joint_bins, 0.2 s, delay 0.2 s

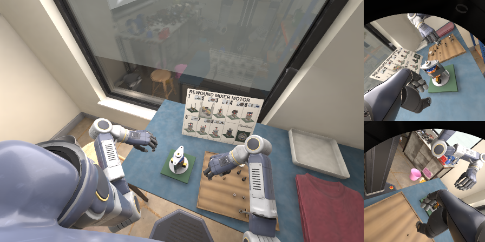R joints -9 15 -3 92 41 -114 -92, 345 -46 137, 0 1 -100, -49 87 1, 35, tips 15 21 124, 24 71 125, 7 72 125, -10 40 66, -21 39 59. L joints 48 8 -2 99 52 -114 -89, 350 286 154, 10 -18 -98, -46 87 -21, 19, tips 15 -30 125, 21 -64 125, 4 -65 126, -12 -65 122, -28 -67 109. Torso joints 709. Base. Camera 105 27 765, 60 22 -77, 34 -94 0

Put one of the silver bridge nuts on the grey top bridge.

144 112 141 134 125 134 119 93 128 128 128 128 128 128 128 128 128 128 128 128 128 128 128 128 128 128 128 128 128 128 51 128 128 128 128 128 128 128 128 128 128 128 128 128 128 128 128 128 128 128
